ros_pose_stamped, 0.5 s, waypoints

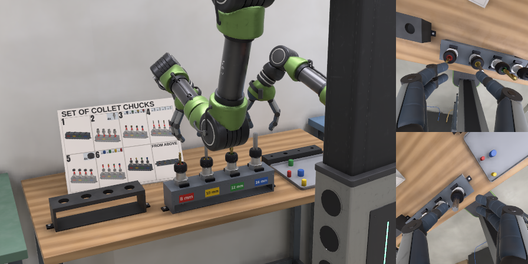R 472 -123 1053, 0 1 -100, -67 -75 0, 51, tips 0 -35 146, 12 33 146, -12 33 147. L 507 130 1063, 0 0 -100, -1 -100 0, 51, tips 0 35 146, 12 -33 146, -12 -33 147. Base. Camera -957 954 1690, 81 -47 -35, -51 -86 -3
right_pose: {position: {x: 0.4718, y: -0.1232, z: 1.0529}, orientation: {x: -0.934, y: 0.357, z: 0.000, w: 0.003}}
right_gripper: {position: 0.0506}
right_thumb: {thumb_x: 0.0000, thumb_y: -0.0345, thumb_z: 0.1456}
right_index: {index_x: 0.0115, index_y: 0.0331, index_z: 0.1464}
right_middle: {middle_x: -0.0115, middle_y: 0.0332, middle_z: 0.1466}
left_pose: {position: {x: 0.5073, y: 0.1297, z: 1.0626}, orientation: {x: 1.000, y: -0.004, z: 0.000, w: 0.000}}
left_gripper: {position: 0.0510}
left_thumb: {thumb_x: 0.0000, thumb_y: 0.0347, thumb_z: 0.1457}
left_index: {index_x: 0.0115, index_y: -0.0332, index_z: 0.1464}
left_middle: {middle_x: -0.0115, middle_y: -0.0335, middle_z: 0.1465}
base: {forward: 0.0000, left: 0.0000, turn_left: 0.000}

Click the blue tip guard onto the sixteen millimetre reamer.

right_pose: {position: {x: 0.4668, y: -0.2504, z: 0.9766}, orientation: {x: -0.904, y: 0.427, z: -0.002, w: 0.001}}
right_gripper: {position: 0.0510}
right_thumb: {thumb_x: 0.0000, thumb_y: -0.0348, thumb_z: 0.1456}
right_middle: {middle_x: -0.0115, middle_y: 0.0335, middle_z: 0.1467}
left_pose: {position: {x: 0.5449, y: 0.2965, z: 1.0600}, orientation: {x: 0.972, y: 0.235, z: 0.001, w: 0.002}}
left_gripper: {position: 0.0517}
left_index: {index_x: 0.0115, index_y: -0.0335, index_z: 0.1464}
left_middle: {middle_x: -0.0115, middle_y: -0.0340, middle_z: 0.1465}
base: {forward: -0.0001, left: -0.0001, turn_left: 0.000}
